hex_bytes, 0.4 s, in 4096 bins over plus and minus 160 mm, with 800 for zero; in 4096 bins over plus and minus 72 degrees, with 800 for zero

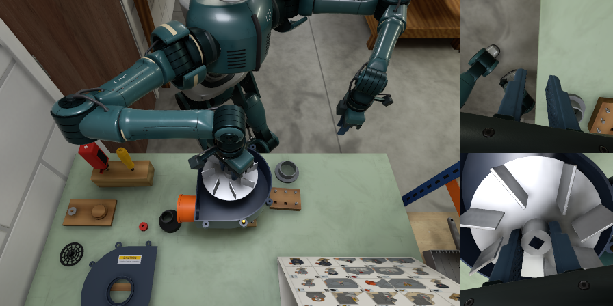R -4 621 301, 0 100 0, -71 0 71, 30. L 366 713 503, 0 100 0, -19 0 -98, 24. Base. Camera 1635, -1 87 50, 100 1 0

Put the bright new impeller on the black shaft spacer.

7FE7F6874800800800D6B800800800800800800C8B800800800
